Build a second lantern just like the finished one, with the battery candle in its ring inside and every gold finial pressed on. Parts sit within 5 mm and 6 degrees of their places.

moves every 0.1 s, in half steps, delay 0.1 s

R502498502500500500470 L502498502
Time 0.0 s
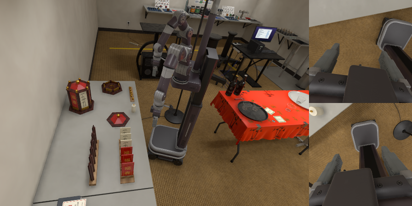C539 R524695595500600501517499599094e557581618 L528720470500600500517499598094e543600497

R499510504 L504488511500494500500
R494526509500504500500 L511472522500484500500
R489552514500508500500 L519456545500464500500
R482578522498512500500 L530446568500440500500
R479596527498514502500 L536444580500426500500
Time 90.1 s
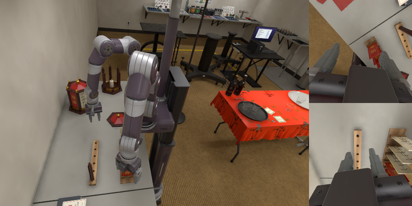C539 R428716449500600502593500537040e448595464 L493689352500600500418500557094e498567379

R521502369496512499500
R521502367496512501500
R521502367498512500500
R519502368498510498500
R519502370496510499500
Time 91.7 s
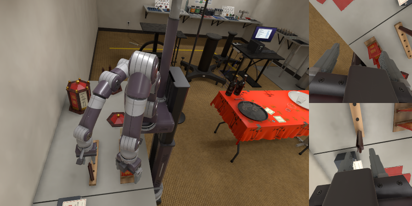C539 R437720383500600500598499519040e459622434 L493689352500600500418500557094e498567380

R501498504
hold
hold
hold
R500510502
R498526502
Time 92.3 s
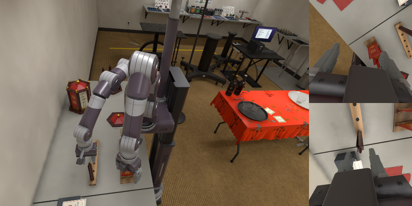C539 R437721383500600500598499519040e459622434 L493689352500600500418500557094e498567380

R499544504498502500500
R501560504
R501562504
R500556502
R500542502
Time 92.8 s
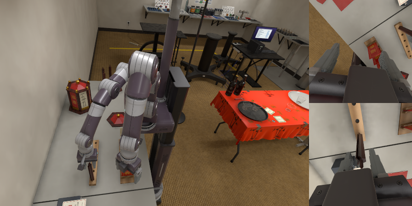C539 R437736383501600500598499518040e458635433 L493689352500600500418500557094e498567380

R501528504
R501514504
hold
hold
R502498502500500502460
hold
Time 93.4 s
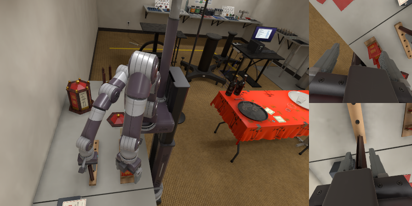C539 R437740383500600500598500518040e458639433 L493689352500600500418500557094e498567380

R500498502500500500500
R501498504
hold
hold
hold
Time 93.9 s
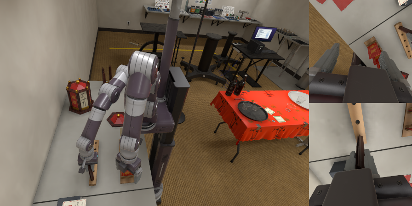C539 R437740383500600500598500518020e458639433 L493689352500600500418500557094e498567380

R501480504
R501462506
R500452518500502500500
R500452539500504500500
R498466574500508500500
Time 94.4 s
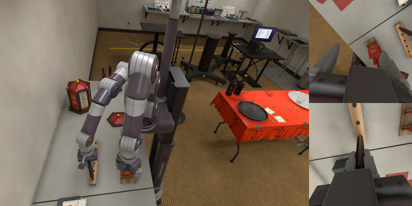C539 R437731387500600499599501517020e457626435 L493689352500600500418500557094e498567380

R497482607502512500500
R494490626502516500500
R493494630502518500500
R494496634502520500500
R496498633504520499500
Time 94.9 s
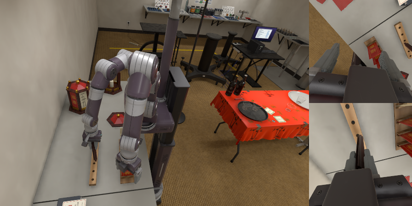C539 R435729419500600498600500502019e452609446 L493689352500600500418500557094e498567380

R495498631504522499500
R494496632502524500500
R494496632502524500500
R495498631502526500500
R495498631502526500500e469490580 Le500500498
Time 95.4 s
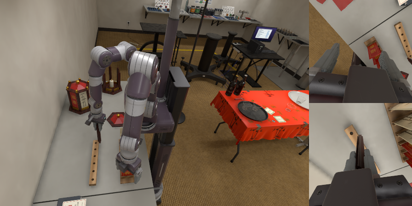C539 R434728454500600499598500480019e442602463 L493689352500600500418500557094e498567380

R494498634502526500500e465492589
R496498635500528500500e448494590 Le500498498
R496496633500530500500
R494498632502530500500
R494498632504528499500
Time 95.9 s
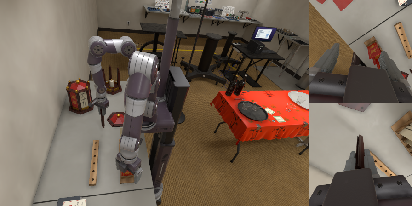C539 R432727489500600498589499455019e431600490 L493689352500600500418500557094e498567379

R495496631504528501500
R496496633502530502500
R496496633502530500500
R495496631504528499500
R493496630504528499500
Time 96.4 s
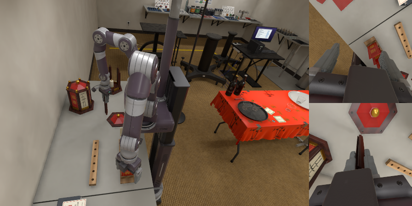C539 R431726525500600499574499433019e432599525 L493689353500600500418500557094e498567379

R491496630504528499500e521500604 Le500500502
R493496630502526500500e527502595
R493496630502526502500e542508577
R494496632500526502500e544512569 Le500500500
R496494633500524500500
